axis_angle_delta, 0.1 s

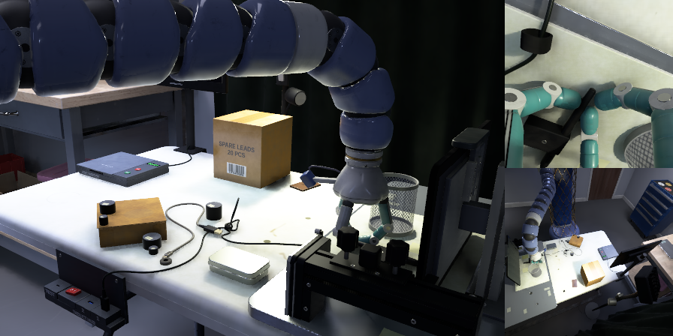R 898 -471 11, 0 0 -100, 99 -14 0, 12, tips 0 -17 133, 13 7 132, -8 5 133. Camera 173 -734 392, 79 53 -31, 56 -83 2

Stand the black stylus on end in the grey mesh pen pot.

position: 0.1 0.0 1.6; gripper: 0.9; thumb: 0.0 0.0 0.0; index: -0.1 0.0 0.0; middle: 0.3 -0.3 0.0
